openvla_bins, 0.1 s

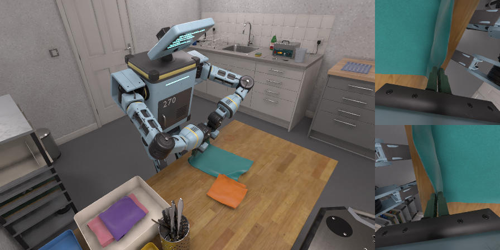R 41 180 1274, -21 72 67, 80 52 -31, 5. L 122 107 1378, -22 70 68, -79 -54 29, 5. Base. Camera 1651, -4 -84 -54

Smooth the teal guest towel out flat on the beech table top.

131 130 126 135 122 136 13 132 130 127 136 121 136 13 128 128 128
